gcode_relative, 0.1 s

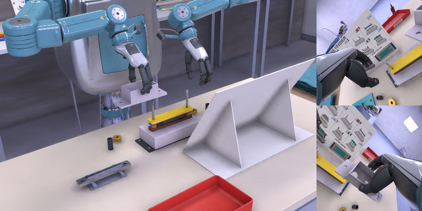R 413 -116 216, 1 0 -100, 100 -1 1, 53, tips 15 12 124, 23 79 125, 6 79 125. L 409 117 181, 0 1 -100, -100 -6 0, 49, tips 15 -15 124, 24 -79 125, 6 -79 126. Base. Camera 1396 -706 713, -75 50 -44, 57 82 -3

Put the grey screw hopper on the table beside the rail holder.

T1 G91 G1 X-1.6 Y-22.6 Z-2.0 A0.0 B0.0 C0.0 S38.1
T2 G91 G1 X2.1 Y-23.6 Z1.4 A0.0 B0.0 C-0.5 S49.2
